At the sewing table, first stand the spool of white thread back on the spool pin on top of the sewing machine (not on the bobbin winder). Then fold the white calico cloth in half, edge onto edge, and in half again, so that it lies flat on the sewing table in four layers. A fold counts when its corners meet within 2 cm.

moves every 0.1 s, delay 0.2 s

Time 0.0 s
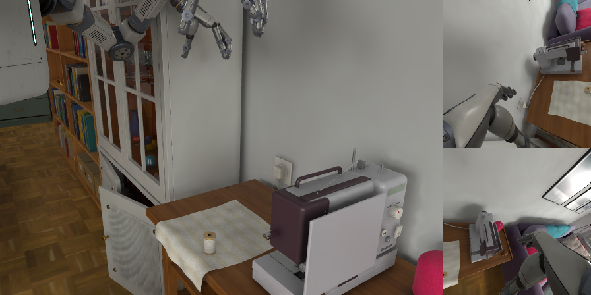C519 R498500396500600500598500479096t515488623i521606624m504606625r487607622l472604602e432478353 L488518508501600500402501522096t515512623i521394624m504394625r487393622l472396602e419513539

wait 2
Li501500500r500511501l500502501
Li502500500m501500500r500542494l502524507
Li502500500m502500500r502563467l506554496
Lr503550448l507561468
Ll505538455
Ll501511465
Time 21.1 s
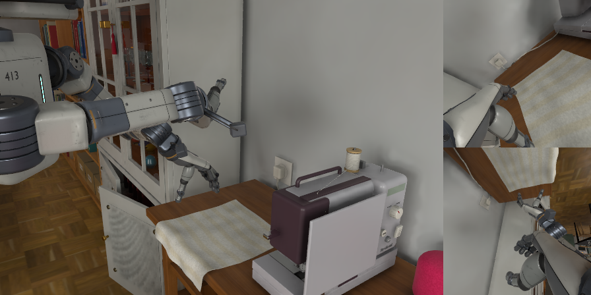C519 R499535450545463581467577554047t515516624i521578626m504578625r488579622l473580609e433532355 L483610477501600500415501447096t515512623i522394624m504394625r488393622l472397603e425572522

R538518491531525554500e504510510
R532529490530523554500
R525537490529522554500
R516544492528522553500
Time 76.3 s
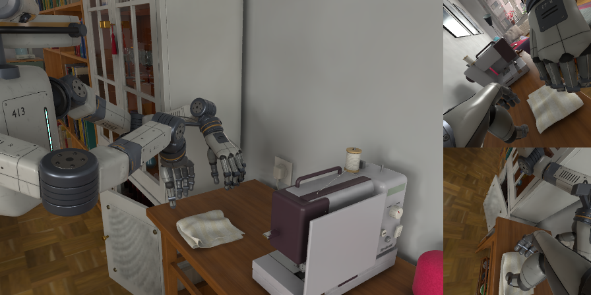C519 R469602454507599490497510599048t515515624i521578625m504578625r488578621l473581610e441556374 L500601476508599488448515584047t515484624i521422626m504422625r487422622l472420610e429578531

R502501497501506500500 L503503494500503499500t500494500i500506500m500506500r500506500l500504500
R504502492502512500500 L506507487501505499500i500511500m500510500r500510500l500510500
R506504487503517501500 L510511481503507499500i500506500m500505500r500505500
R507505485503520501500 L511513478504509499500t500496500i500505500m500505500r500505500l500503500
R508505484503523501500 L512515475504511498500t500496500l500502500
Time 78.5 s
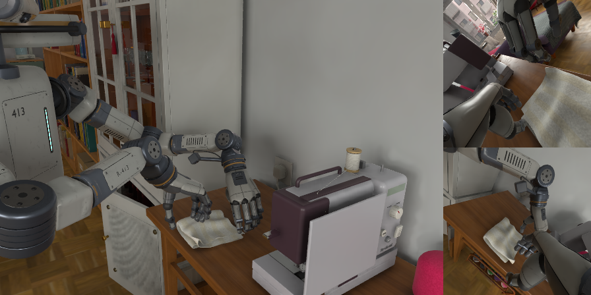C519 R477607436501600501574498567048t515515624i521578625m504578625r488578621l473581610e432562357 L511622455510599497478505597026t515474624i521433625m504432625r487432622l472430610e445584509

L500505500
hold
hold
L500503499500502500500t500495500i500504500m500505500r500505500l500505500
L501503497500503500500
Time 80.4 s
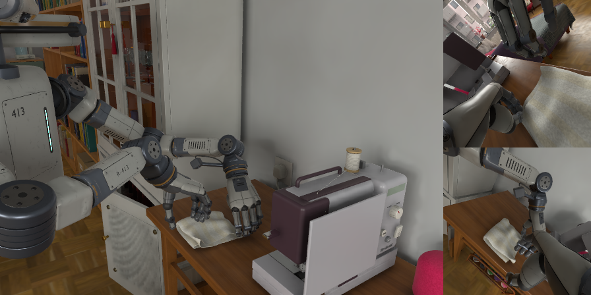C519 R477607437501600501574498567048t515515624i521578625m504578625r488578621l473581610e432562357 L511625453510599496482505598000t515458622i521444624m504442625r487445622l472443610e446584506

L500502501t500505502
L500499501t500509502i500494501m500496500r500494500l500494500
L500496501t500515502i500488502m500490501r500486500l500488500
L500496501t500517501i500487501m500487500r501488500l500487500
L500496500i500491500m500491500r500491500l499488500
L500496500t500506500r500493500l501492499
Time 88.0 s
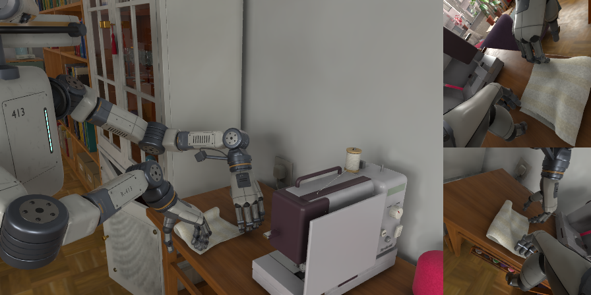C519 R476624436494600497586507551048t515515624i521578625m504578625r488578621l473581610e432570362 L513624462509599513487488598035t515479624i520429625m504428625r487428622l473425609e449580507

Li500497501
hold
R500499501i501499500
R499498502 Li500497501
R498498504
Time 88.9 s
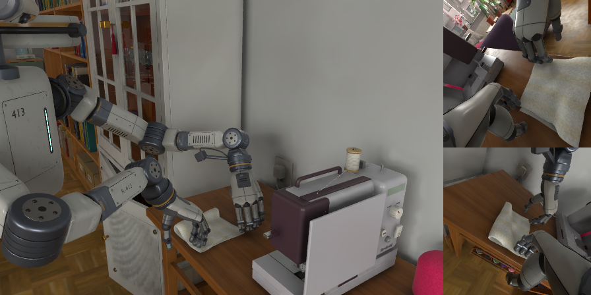C519 R475623438494600497586507551047t515515624i522577625m504578625r488578621l473581610e432570363 L513624462509599513487488598035t515479624i521429626m504428625r487428622l473425609e449580507

hold
Li500497501
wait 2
R500494503
R499487506
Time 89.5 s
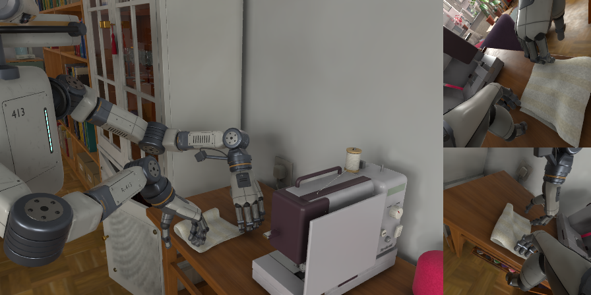C519 R475623439493600497586507551047t515515624i521577625m504578625r488578621l473581610e432570364 L513624462509599513487488598035t515479624i521428625m504428625r487428622l473425609e449580507

R496486513
R494489518
R493492520 Li500496500
R493496518
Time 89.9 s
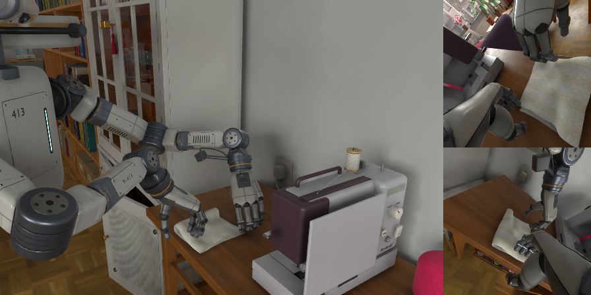C519 R473618443493600497586507551047t515515624i521577625m504578625r488578621l473581610e434569366 L513624462509599513487488598035t515479624i521428626m504428625r487428622l473425609e449580507

R494501515e505499513
R494506512
R496508509
R497508506 Li500497501
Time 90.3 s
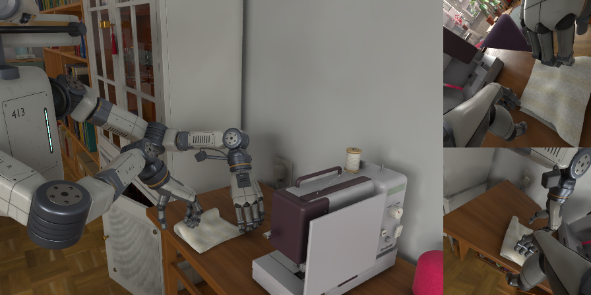C519 R471617450493600496586507551047t515515624i521577625m504578625r488578621l473581610e437569372 L513624462509599513487488598036t515479624i521428625m504428625r487428622l473425609e449580507

R498507505
R498507505
R498508505
R498508505
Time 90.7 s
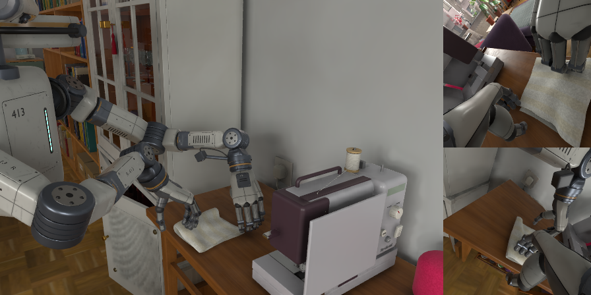C519 R469620453493600497586507551047t515515624i521577625m504578625r488578621l473581610e437571375 L513624462509599513487488598036t515479624i521428625m504428625r487428622l473425609e449580507

R498507504i499501501
R499506503 Li500496501
hold
hold
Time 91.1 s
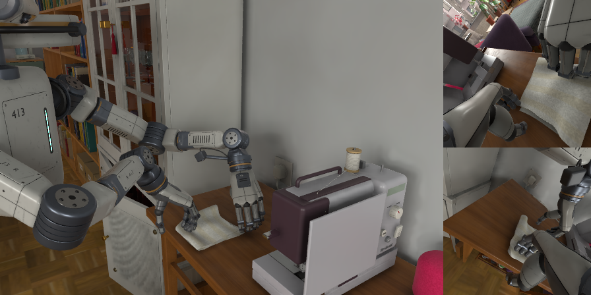C519 R468623455494600497586507551047t515515624i521577625m504578625r488578621l473581610e436572377 L513624462509599513487488598036t515479624i521428625m504428625r487428622l473425609e449580507

hold
Ri501502500m499501500
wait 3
R500500500 L500496500
R500498501 L499488500
R500496501 L497482502500498500500i500499500
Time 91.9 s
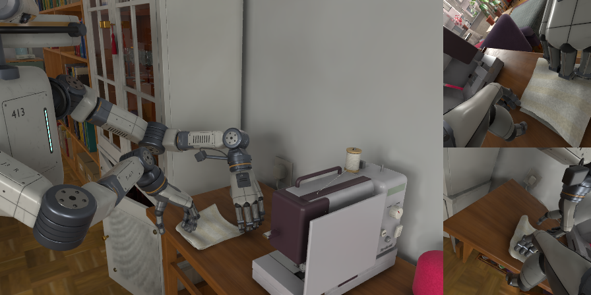C519 R468624456494600497586507551048t515515624i521578625m504578625r488578621l473581610e436573377 L513624462509599513487488598036t515479624i521428626m504428625r487428622l473425609e449580507

R499496501 L492481506500496500500i500503499
R499496501 L482485513500493500500
R500495501 L473489518500489500500
R500494501i500499500 L469490521500488501500i500501500
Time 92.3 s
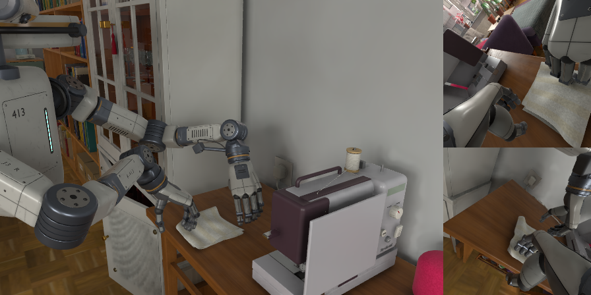C519 R468622456493600497586507551048t515515624i521579626m504578625r488578621l473581610e437572377 L511617463509599514484488598037t515479624i521426626m504428625r487428622l473425609e448578510

R499494502 L470491522500488501500
R499493502 L470491522500487501500
R499493502 L470492521500488500500
R499494502 L476497516501491500500
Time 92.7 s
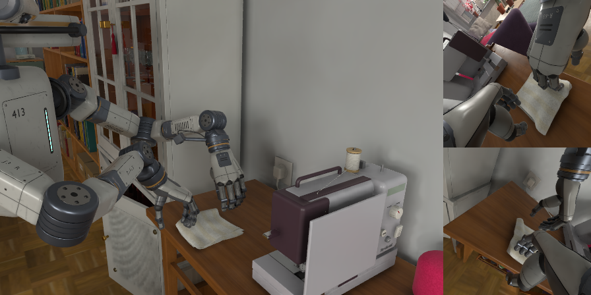C519 R468620456493600497586507551048t515515624i521578626m504578625r488578621l473581610e437571378 L499613472506599515468488594036t515479624i521428625m504428625r487428622l473425609e438579524

R499494502 L484502511501494501500
L492503506500497501500
hold
hold
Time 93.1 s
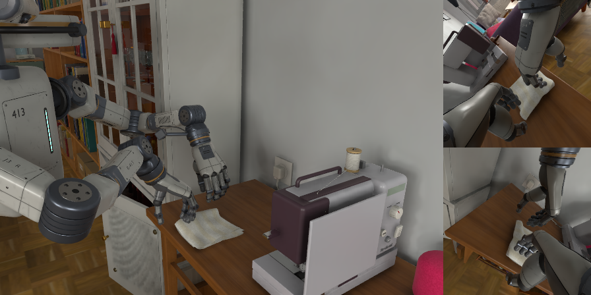C519 R467617457493600497586507551048t515515624i521578626m504578625r488578621l473581610e438570378 L488611479504599516454487588036t515479624i521428625m504428625r487428622l473425609e427575534

hold
R505500491 L495500497500507500500
R511501481 L489501493500513500500
R516501473 L486502489500512500500
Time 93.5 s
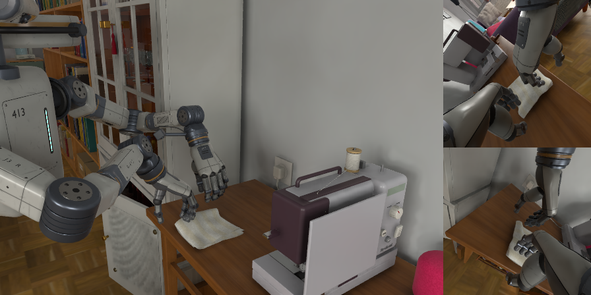C519 R468617457493600497586507551048t515515624i521578626m504578625r488578621l473581610e438570378 L487611480504599516455487588036t515479624i521428625m504428625r487428622l473425609e426575535

R519501469 L484504487500508500500
R520501467e494492475 L482506486500504500500
R519502468 L482507485
R514505474 L483507485
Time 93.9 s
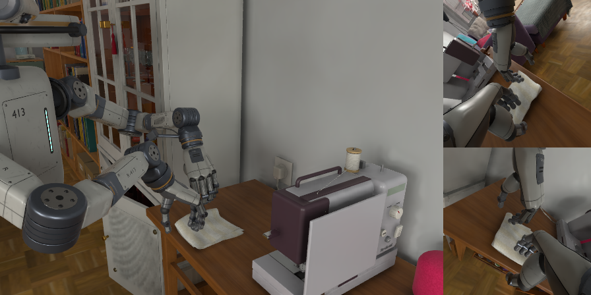C519 R475617445493600497586507551048t515515624i521578626m504578625r488578621l473581610e436569370 L481613475507599515469487594036t515479624i521428625m504428625r487428622l473425609e426575535

R510508482 L484508486
R505510490 L489510490
R502511496 L494512494
R500509500 L497512498
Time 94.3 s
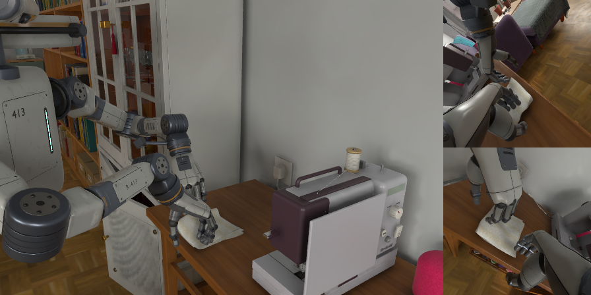C519 R480620435493600497586507551048t515515624i521578626m503578625r488578621l473581610e433567362 L474616469507599515470488594036t515479624i521428625m504428625r487428622l473425609e424577535

R499507501 L499511500
R499506500 L500511500
R500505500 L500510499
R500503500 L500506500
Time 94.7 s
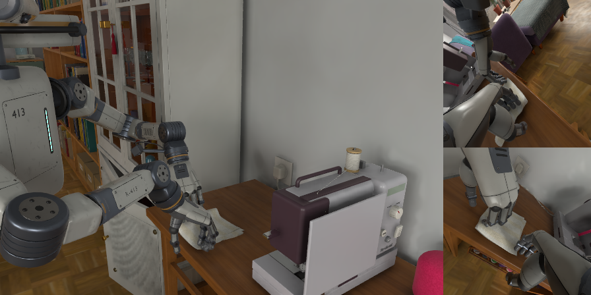C519 R480623434493600497586507551048t515515624i521578626m504578625r488578621l473581610e432569362 L473621468507599515469488594036t515479624i521428625m504428625r487428622l473425609e422579535

hold
Lm500499501
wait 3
R499502501 L500502501
R498502503 Lm500499500
R497502504 L501502500
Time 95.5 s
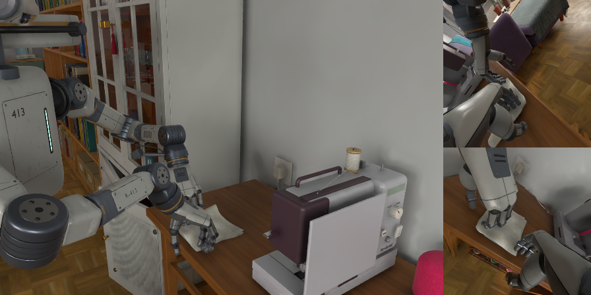C519 R480624434494600497586507551048t515515624i521577625m504578625r488578621l473581610e432570362 L472623468507599515470488595035t515479624i521428625m504428625r487428622l473425609e421580534

R497502505i500501500
R497502505
R497501504
R496501504
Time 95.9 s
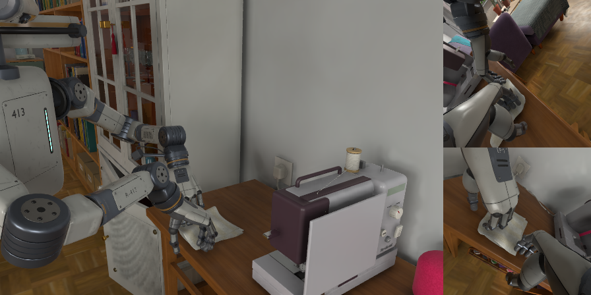C519 R480624436494600497586507551048t515515624i521577625m503578625r488578621l473581610e432570363 L473623468507599515470488594035t515479624i521428625m504428625r487428622l473425609e421580534

R497501504
hold
R499501501 Li500499500m500499500
hold
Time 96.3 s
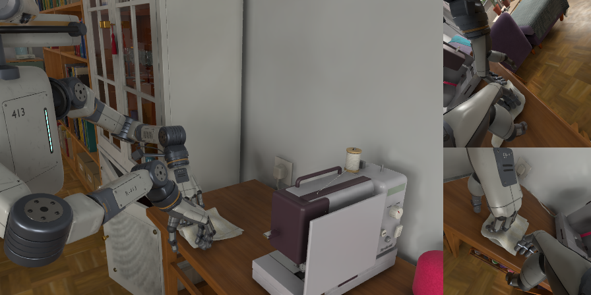C519 R479624437494600497586507551048t515515624i521578625m504578625r488578621l473581610e432571364 L473623468507599515470488594035t515479624i521428625m504428625r487428622l473425609e421580534

hold
Ri501501500 L500497500m500499501
R499501501 L500494500
L500493501
L500492501
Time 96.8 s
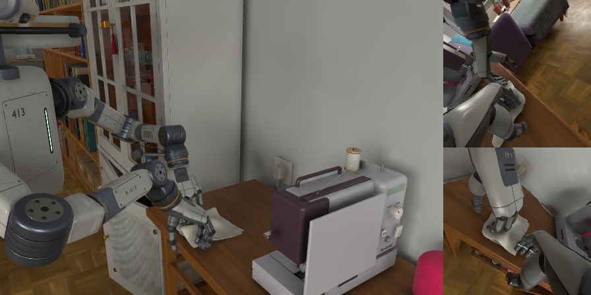C519 R478624438494600497586507551048t515515624i521578625m503578625r488578621l473581610e432571364 L473623468507599515470488594036t515479624i521428625m504428625r487428622l473425609e422580534

L501490500m500501499
L501489500
L500489500
L500490500i500501500
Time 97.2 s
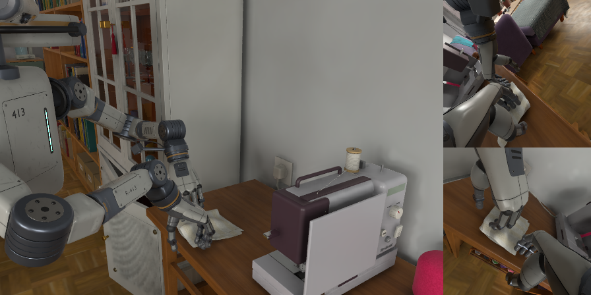C519 R478624438494600497586507551048t515515624i521578625m503578625r488578621l473581610e432571364 L473618468507599515469488594036t515479624i521428625m504428625r487428622l473425609e422579534

L501493500
hold
hold
hold
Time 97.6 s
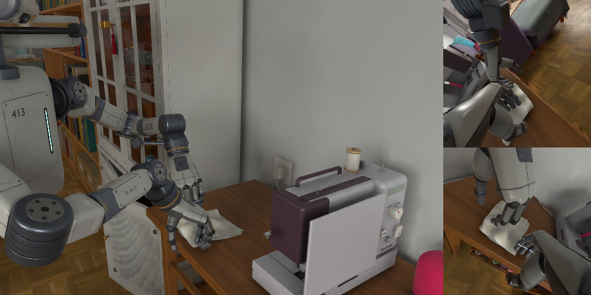C519 R478624438494600497586507551048t515515624i521578625m504578625r488578621l473581610e432571364 L473615468507599515469488594036t515479624i521428625m504428625r487428622l473425609e424578535

Ri500500501 L503504496
L506508491
L506510491
R500502500 L505511493500501500500
L503511497
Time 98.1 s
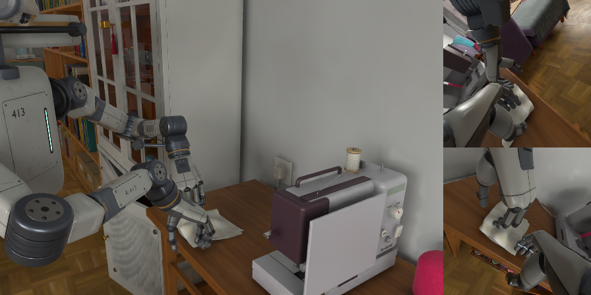C519 R478624438494600497586507551048t515515624i521578626m504578625r488578621l473581610e432571364 L474617466507599515469488594035t515479624i521428625m504428625r487428622l473425609e425579533

L500510501500500500500
Ri500501499 L496507506
L495503508
L494501509
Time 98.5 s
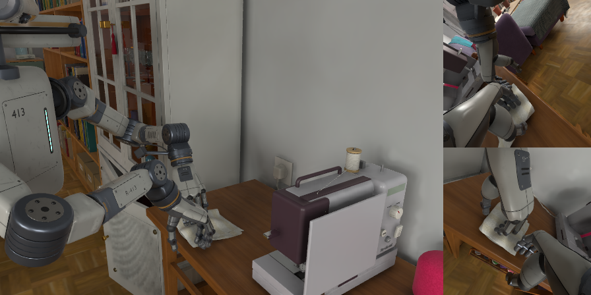C519 R478624438494600497586507551048t515515624i521577626m503578625r488578621l473581610e432571364 L475621464507599515470487595035t515479624i521428625m504428625r487428622l473425609e425582531

L494500509
L494501508
L494502508
Ri500500501 L496504505
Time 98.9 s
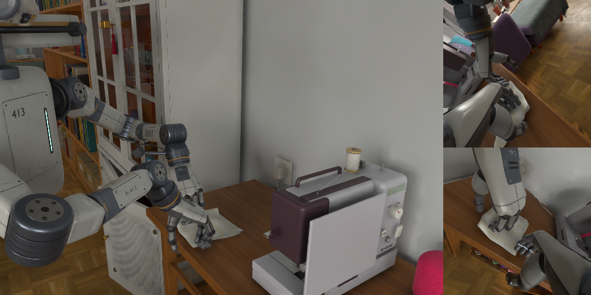C519 R478624438494600497586507551048t515515624i521578625m503578625r488578621l473581610e432571364 L473622468507599515470488595036t515479624i521428625m504428625r487428622l473425609e422579535

L498505503
L500504502
L500502501
hold
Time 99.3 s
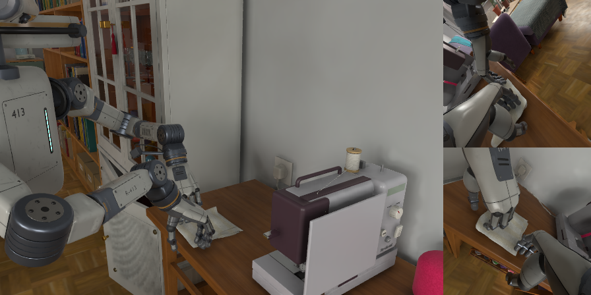C519 R478624438494600497586507551048t515515624i521578625m503578625r488578621l473581610e432571364 L471623470507599515470488595036t515479624i521428625m504428625r487428622l473425609e420577537

L500501501
Ri500501500 L500495501
L501489501
L505486503500499500500
L510486506500497500500
